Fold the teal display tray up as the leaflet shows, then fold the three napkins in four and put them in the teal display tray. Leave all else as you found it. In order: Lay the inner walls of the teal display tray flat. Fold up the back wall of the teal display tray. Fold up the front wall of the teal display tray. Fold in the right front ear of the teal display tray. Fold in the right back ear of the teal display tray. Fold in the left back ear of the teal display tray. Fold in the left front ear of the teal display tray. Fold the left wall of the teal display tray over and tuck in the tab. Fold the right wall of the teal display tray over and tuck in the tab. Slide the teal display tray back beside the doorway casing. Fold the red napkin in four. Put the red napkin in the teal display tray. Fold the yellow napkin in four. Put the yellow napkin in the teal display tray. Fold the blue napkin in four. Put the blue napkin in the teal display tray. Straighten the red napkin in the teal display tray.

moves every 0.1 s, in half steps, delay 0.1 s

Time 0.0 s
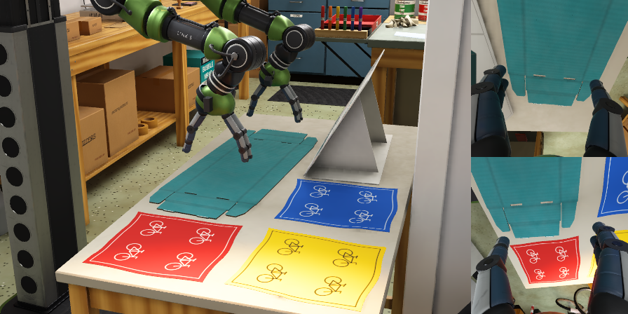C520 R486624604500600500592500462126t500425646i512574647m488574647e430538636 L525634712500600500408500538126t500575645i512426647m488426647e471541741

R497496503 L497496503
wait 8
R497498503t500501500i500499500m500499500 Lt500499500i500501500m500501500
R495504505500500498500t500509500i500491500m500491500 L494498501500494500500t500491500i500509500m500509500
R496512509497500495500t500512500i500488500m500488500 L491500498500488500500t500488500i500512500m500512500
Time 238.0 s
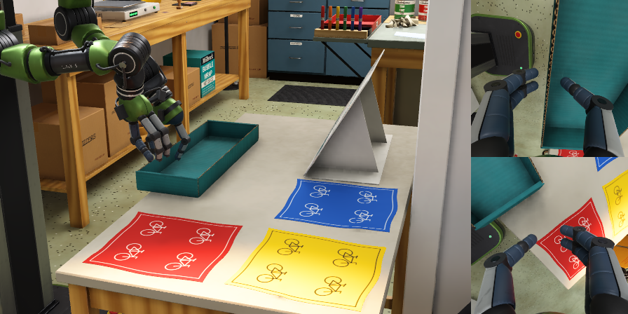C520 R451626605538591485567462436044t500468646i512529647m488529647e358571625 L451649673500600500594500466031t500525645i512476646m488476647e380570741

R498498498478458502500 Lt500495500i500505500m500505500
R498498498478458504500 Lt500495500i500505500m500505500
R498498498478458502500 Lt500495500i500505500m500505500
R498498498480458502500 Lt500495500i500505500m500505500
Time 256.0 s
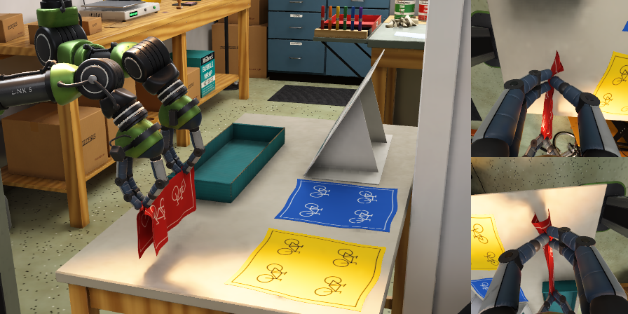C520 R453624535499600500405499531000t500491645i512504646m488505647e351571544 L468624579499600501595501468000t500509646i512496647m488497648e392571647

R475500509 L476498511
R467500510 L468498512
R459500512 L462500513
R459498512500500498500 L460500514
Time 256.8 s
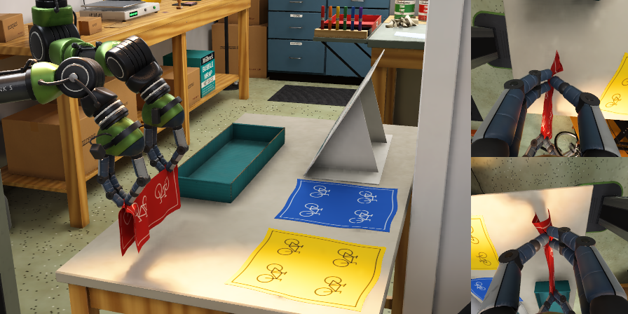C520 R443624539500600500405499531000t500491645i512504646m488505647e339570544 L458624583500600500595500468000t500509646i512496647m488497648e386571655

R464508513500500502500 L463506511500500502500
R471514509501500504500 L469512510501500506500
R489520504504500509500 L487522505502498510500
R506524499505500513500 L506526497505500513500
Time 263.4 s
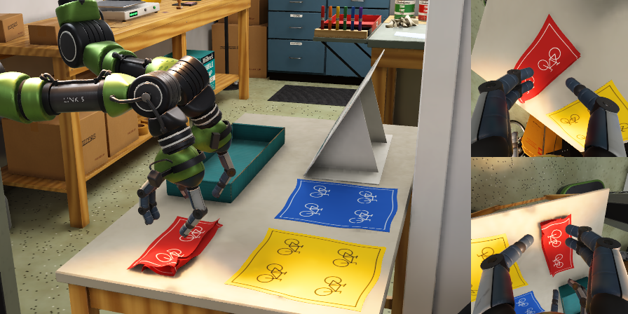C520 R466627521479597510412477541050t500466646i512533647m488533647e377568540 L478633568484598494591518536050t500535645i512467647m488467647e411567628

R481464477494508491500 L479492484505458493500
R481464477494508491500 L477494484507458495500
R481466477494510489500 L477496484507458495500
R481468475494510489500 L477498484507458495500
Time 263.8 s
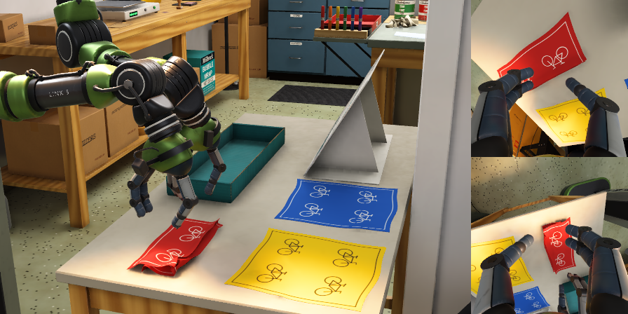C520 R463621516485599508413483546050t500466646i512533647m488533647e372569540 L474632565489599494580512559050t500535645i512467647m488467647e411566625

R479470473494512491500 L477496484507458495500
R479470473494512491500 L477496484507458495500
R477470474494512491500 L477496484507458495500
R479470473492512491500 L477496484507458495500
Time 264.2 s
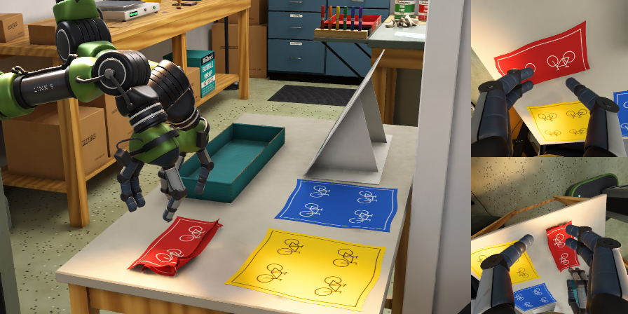C520 R460616511492600505415490553050t500466646i512533647m488533647e367570541 L471631562494600496563507577050t500535645i512467647m488467647e412564620

R477472474492512491500 L477496484505458495500
R479472475492510491500 L477498486505458495500
R479472475494510491500 L477498486505460495500
R484474479495508493500 L482498489505466495500
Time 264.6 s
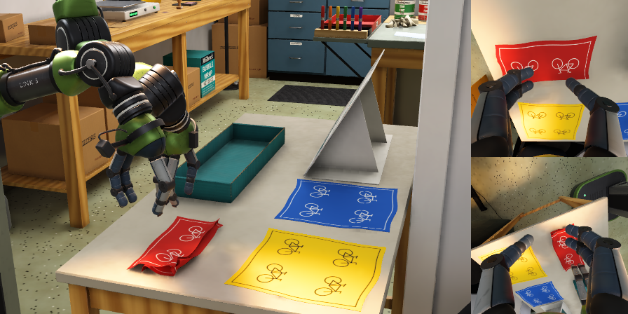C520 R457612507497600502418496558050t500466646i512533647m488533647e363571542 L468631559498600498544503590050t500535645i512467647m488467647e413563617

R487480484497506494500 L486498492506476497500
R493488493497504496500 L493496495504486497500
hold
L498498500
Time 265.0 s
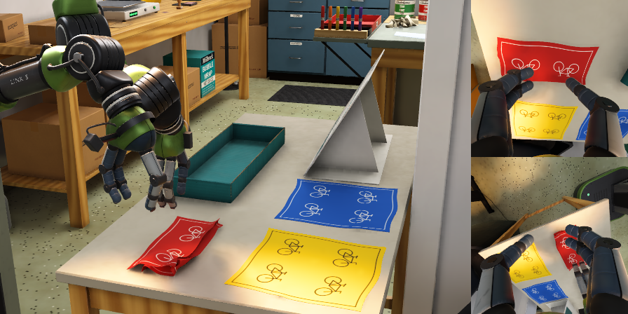C520 R455609504500600500421500561050t500466646i512533647m488533647e361571542 L466631558500600501531499595050t500535645i512467647m488467647e414561613

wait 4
L499500504
L499500504498500500500
hold
L498498502
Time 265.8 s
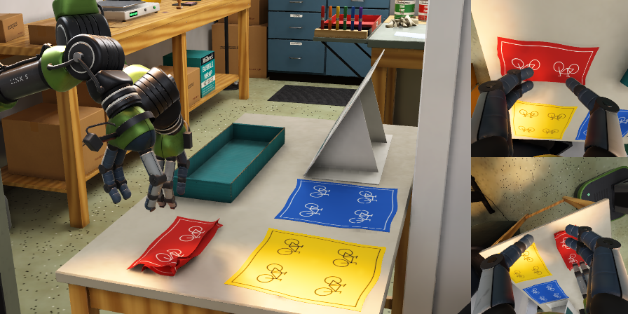C520 R455609504500600500421500561050t500466646i512533647m488533647e361571542 L466631558500600500531500595050t500535645i512467647m488467647e414561613

hold
hold
L498506500
L500514500
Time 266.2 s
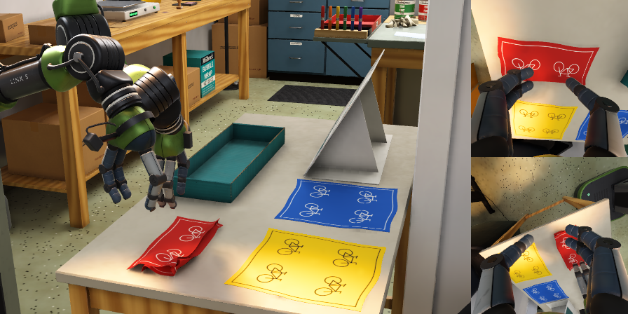C520 R455609504500600500421500561050t500466646i512533647m488533647e361571542 L466631558500600500531500595050t500535645i512467647m488467647e414561613

L502526498
L503536495
L503542495
L503546493498500500500
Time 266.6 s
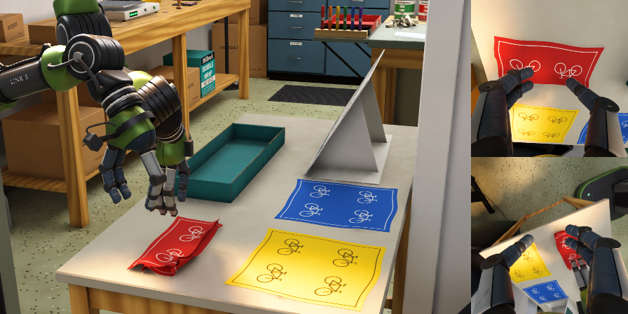C520 R455609504500600500421500561050t500466646i512533647m488533647e361571542 L466637557500600500531500595050t500535645i512467647m488467647e415560611

L503546493
L503546493
L503546493
L501546496
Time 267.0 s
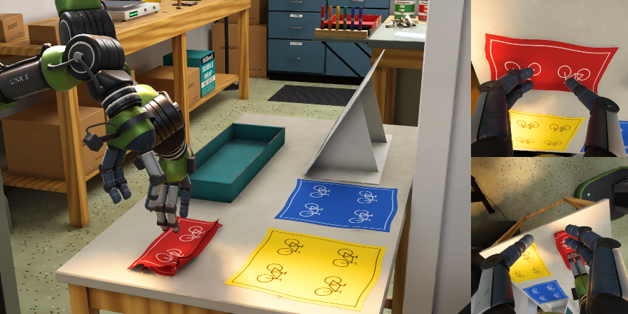C520 R455609504500600500421500561050t500466646i512533647m488533647e361571542 L467645556500600499531501595050t500535645i512467647m488467647e418557607

L502546498
L500542502
L498536502
L496526503
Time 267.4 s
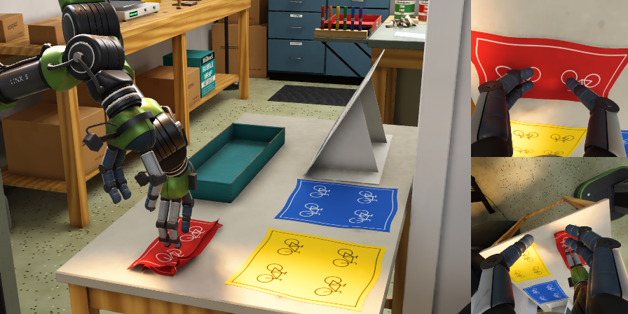C520 R455609504500600500421500561050t500466646i512533647m488533647e361571542 L467653555500600499531501595050t500535645i512467647m488467647e421553602

L498514502
hold
hold
hold
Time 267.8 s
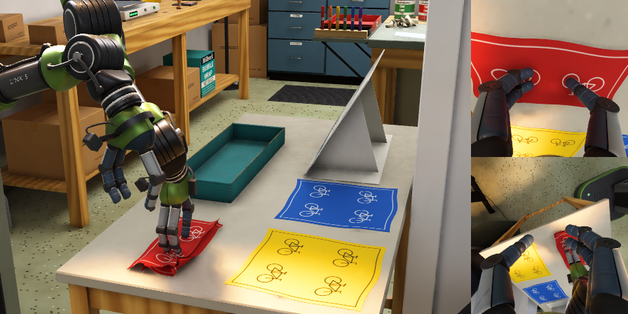C520 R455609504500600500421500561050t500466646i512533647m488533647e361571542 L467654555500600499531501595050t500535645i512467647m488467647e422552600

hold
Lt500495500i500505500m500505500
hold
hold
Lt500496500i500505500m500505500
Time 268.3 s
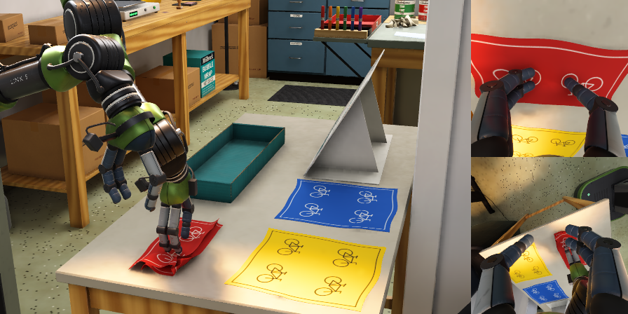C520 R455609504500600500421500561050t500466646i512533647m488533647e361571542 L467654555500600499531501595043t500531645i512470647m488471647e423551600

Lt500496500i500505500m500505500
Lt500496500i500505500m500505500
Lt500496500i500505500m500505500
Lt500496500i500505500m500505500
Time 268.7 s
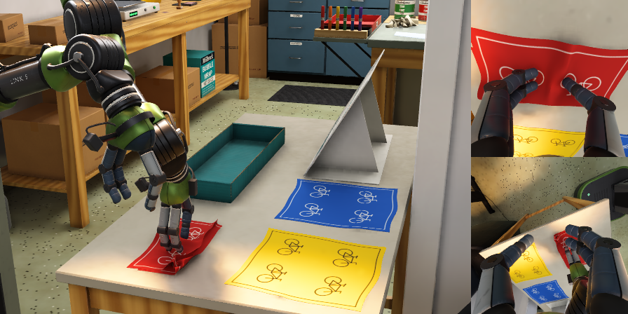C520 R455609504500600500421500561050t500466646i512533647m488533647e361571542 L467654555500600499531501595037t500529645i512475646m488475646e423551600

Lt500496500i500505500m500505500
Lt500496500i500505500m500505500
Lt500496500i500505500m500505500
Lt500496500i500504500m500505500
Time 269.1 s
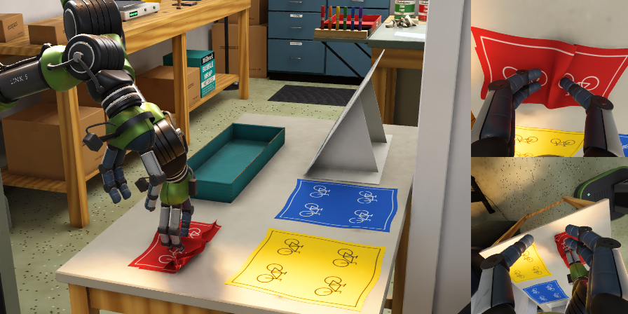C520 R455609504500600500421500561050t500466646i512533647m488533647e361571542 L467654555500600499531501595028t500525645i512480646m488480646e423551600

Lt500496500i500504500m500505500
Li500504500m500505500
Lt500496500i500504500m500505500
Li500504500m500505500
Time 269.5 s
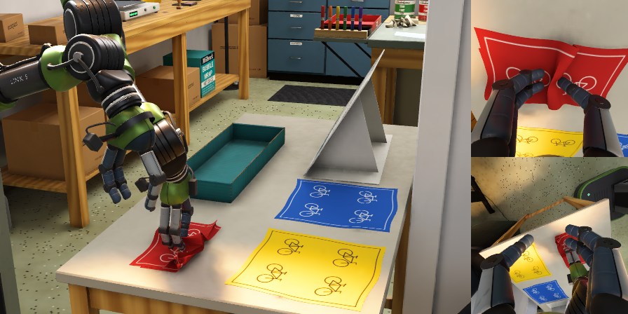C520 R455609504500600500421500561050t500466646i512533647m488533647e361571542 L467654555500600499531501595019t500521645i512485646m488485646e423551600

Lt500497500i500504500m500505500
Lt500497500i500504500m500505500
Lt500497500i500504500m500505500
Lt500497500i500504500m500505500
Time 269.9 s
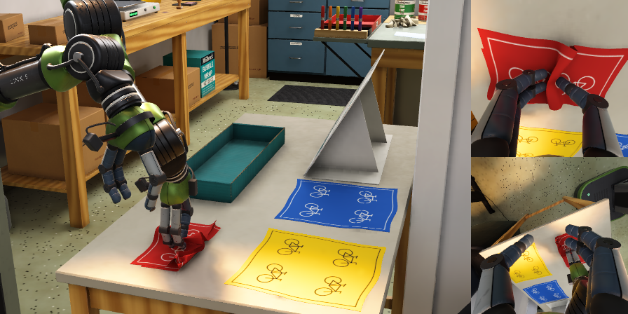C520 R455609504500600500421500561050t500466646i512533647m488533647e361571542 L467654555500600499531501595012t500519645i512489646m488490646e423551600

Lt500496500i500504500m500505500
Li500504500m500505500
Lt500496500i500505500m500505500
Lt500501500i500505500m500506500
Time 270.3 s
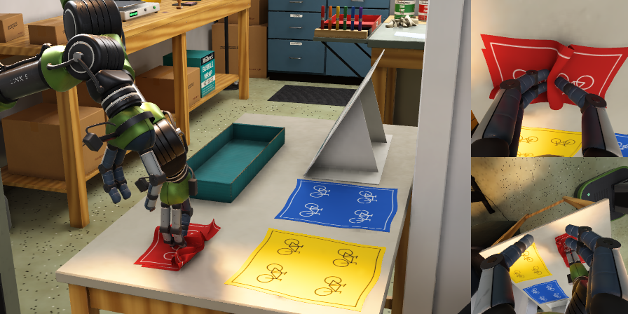C520 R455609504500600500421500561050t500466646i512533647m488533647e361571542 L467654555500600499531501595006t500517645i512493646m488493647e423552600

Li500505500m500506500
L497504505i500505500m500501499
Lt500496499i500501499m500502498
Lt500492498i500503498m500504498
Lt500491497i500504497m500505497
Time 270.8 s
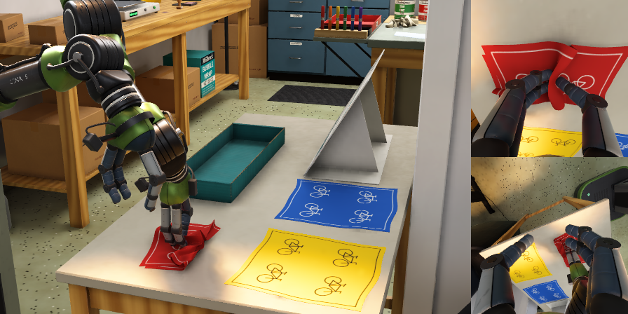C520 R455609504500600500421500561050t500466646i512533647m488533647e361571542 L467654555500600499531501595003t500517645i512497646m488497646e423551600

Lm500505498
hold
Lt500493498
hold
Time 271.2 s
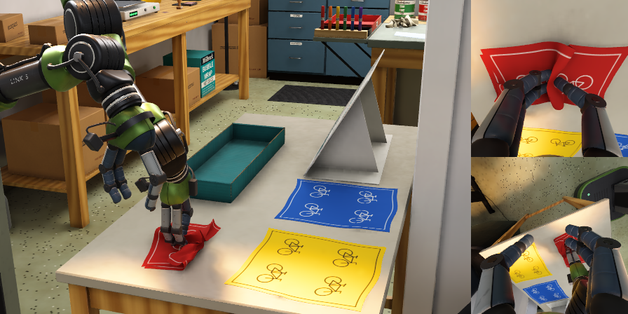C520 R455609504500600500421500561050t500466646i512533647m488533647e361571542 L467655555500600499531501595001t500515644i512497646m488498646e423551600

hold
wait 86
L496496503
L498488502
L498478502
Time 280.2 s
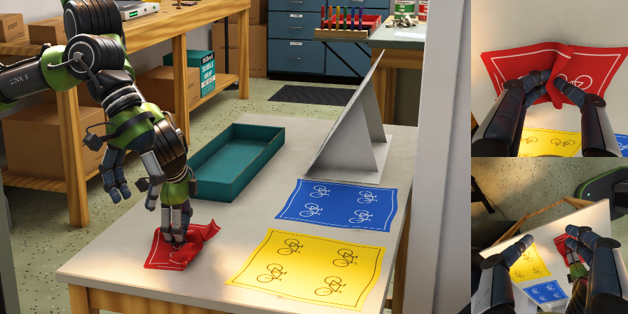C520 R455609504500600500421500561050t500466646i512533647m488533647e361571542 L467654555500600499531501595000t500514644i512497646m488498646e422552600

L498468502
L496462503
L496458503
L498458502
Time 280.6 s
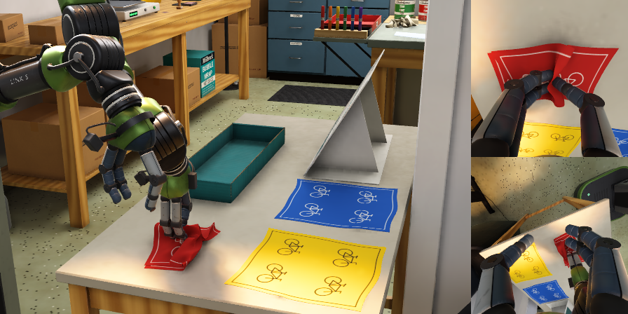C520 R455609504500600500421500561050t500466646i512533647m488533647e361571542 L467650555500600499531501595000t500513644i512498645m488499646e420555604

L500458502
L500460502498500500500
L499458504496500503500
L497460507494500503500
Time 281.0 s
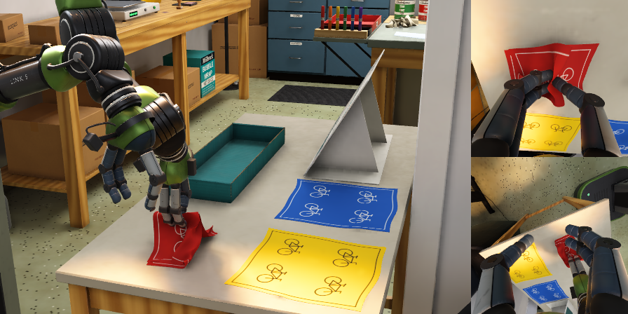C520 R455609504500600500421500561050t500466646i512533647m488533647e361571542 L467643555500600499531501595000t500513644i512498645m488499646e418558607

L499458506494500503500
L498458509494500501500
L498456509494500501500
L498458509492500501500
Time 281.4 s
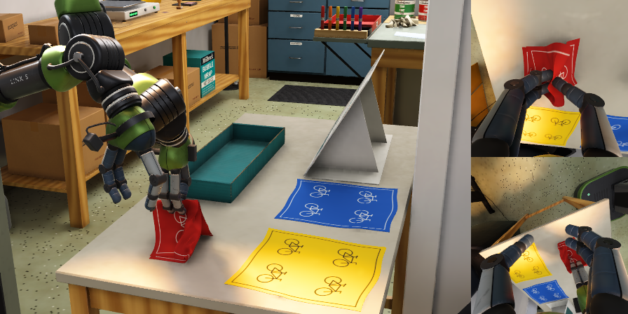C520 R455609504500600500421500561050t500466646i512533647m488533647e361571542 L467635556498600495531505595000t500513644i512498645m488499646e415561613

L498460509493500503500
L498460509493500503500
L498460509494500503500
L499458506494500501500
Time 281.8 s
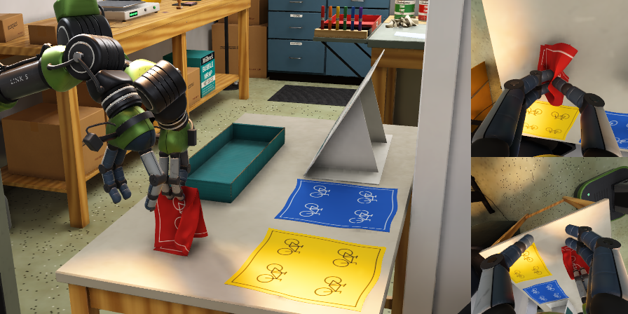C520 R455609504500600500421500561050t500466646i512533647m488533647e361571542 L467628557497600491531510595000t500513644i512498645m488499646e414563617

L497460507494500501500
L497468507
L499476504496500503500
hold
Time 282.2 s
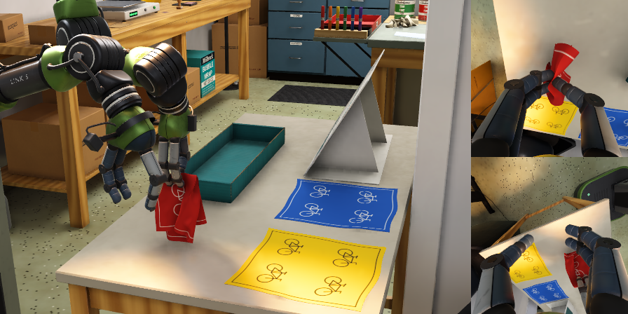C520 R455609504500600500421500561050t500466646i512533647m488533647e361571542 L467622558496599488531513594000t500513644i512498645m488499646e413564618

L500494502
hold
L498498502
hold
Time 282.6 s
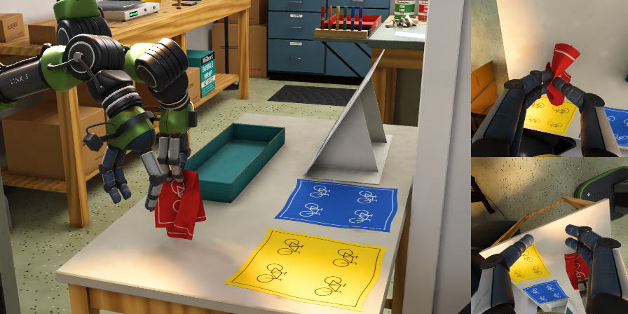C520 R455609504500600500421500561050t500466646i512533647m488533647e361571542 L467621558495599487531514594000t500513644i512498645m488499646e413564618

hold
hold
hold
hold
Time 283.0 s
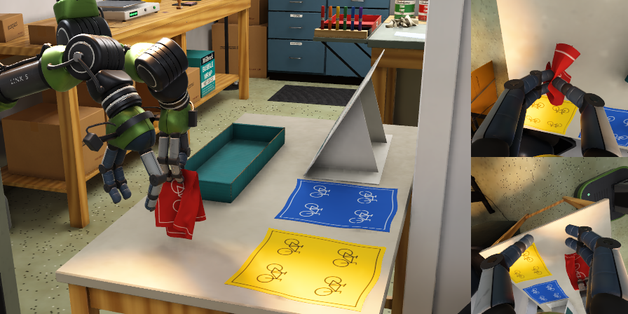C520 R455609504500600500421500561050t500466646i512533647m488533647e361571542 L467621558495599487531514594000t500513644i512498645m488499646e413564619

hold
L500498510
L501494518498500500500
L504492532496500501500
L504488544494500501500
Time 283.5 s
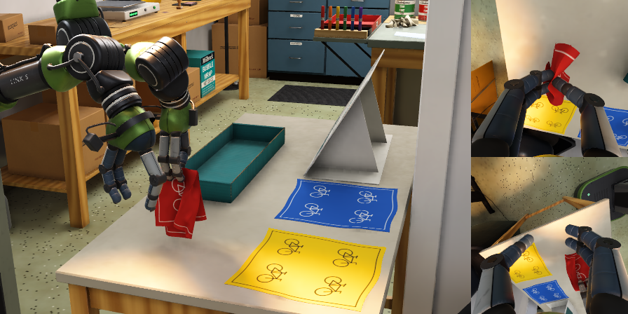C520 R455609504500600500421500561050t500466646i512533647m488533647e361571542 L467620560495599486531515594000t500513644i512498645m488499646e412564620

L506488552494502501500
L506486556494502501500
L506486556494502501500
L506486556494500503500
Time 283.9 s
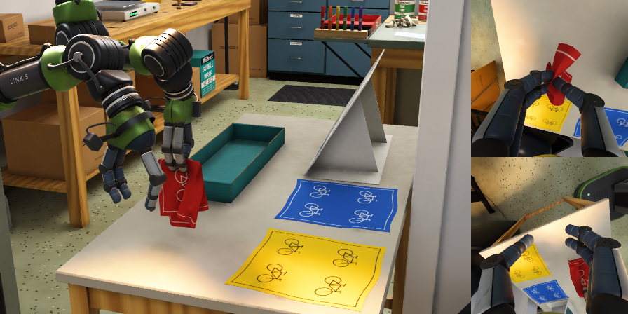C520 R455609504500600500421500561050t500466646i512533647m488533647e361571542 L468618568494598483532518593000t500513644i512498645m488499646e410566626

L506486554494502503500
L506488556494502503500
L504488556494502501500
L504488556494500501500
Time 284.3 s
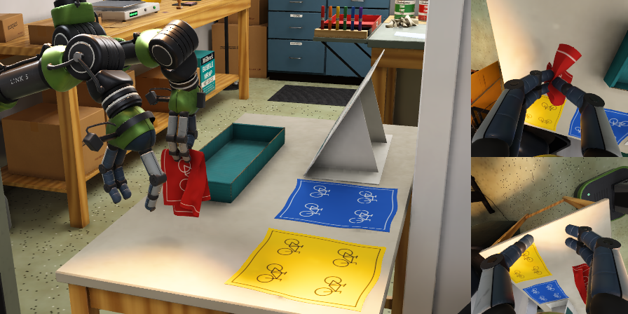C520 R455609504500600500421500561050t500466646i512533647m488533647e361571542 L469616577492598479532522592000t500513644i512498645m488499646e407568632

R498498502 L504490554
L506492554500500500500
L506494552504500499500
L506494554
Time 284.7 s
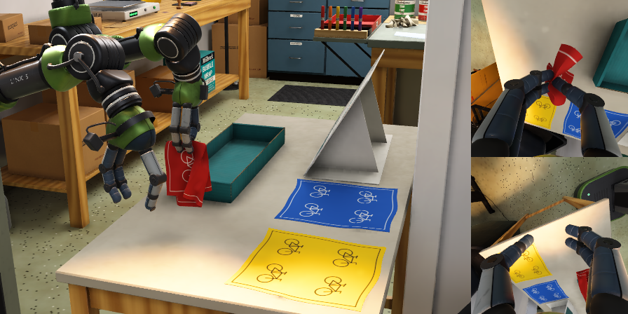C520 R455609504500600500421500561050t500466646i512533647m488533647e361571542 L470615586492597478532524592000t500513644i512498645m488499646e404570637

L506496554504500497500
L506498556504500497500
L506498556
L504498556504500499500
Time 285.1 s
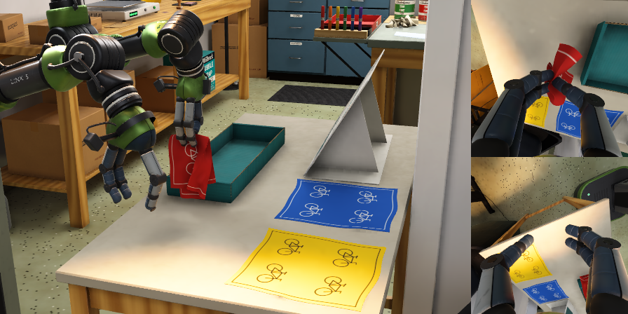C520 R455609504500600500421500561050t500466646i512533647m488533647e361571542 L472614595493598480532522592000t500513644i512498645m488499646e401570641

L506498556504500499500
L506498554504500499500
L506498554504500497500
L506498554504500497500
